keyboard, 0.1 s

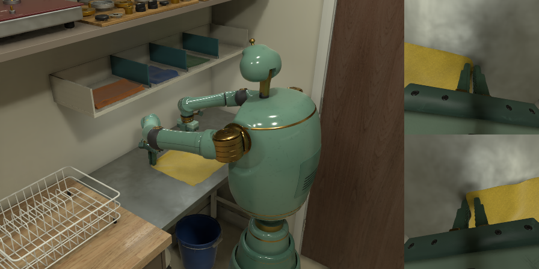R -81 1045 1859, 2 100 2, 79 0 -62, 12. L -248 1045 1647, -2 100 -3, -78 1 62, 8. Base. Camera 1919, 0 48 88, 100 1 0

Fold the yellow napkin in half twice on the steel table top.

R> d1 s1 x6 L> d1 r1 s1 x5
